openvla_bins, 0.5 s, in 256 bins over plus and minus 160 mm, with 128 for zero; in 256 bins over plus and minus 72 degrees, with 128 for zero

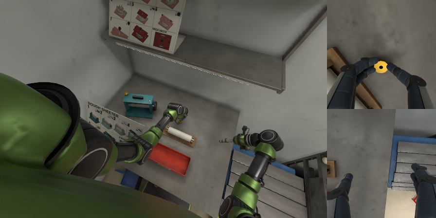R 427 214 818, 8 40 91, 96 21 -17, 126, tips 0 -75 146, 12 74 147, -12 74 147. L 130 88 1043, 0 54 84, 84 -46 29, 20, tips 0 20 145, 12 -15 146, -12 -19 146. Base. Head 26 57. Camera 1808, 0 -54 -84

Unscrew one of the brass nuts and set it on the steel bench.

128 128 128 128 128 128 255 128 128 128 128 128 128 128 128 128 128 129 129 128 128 128 9 128 132 130 128 125 130 128 124 130 128 128 128 128 128
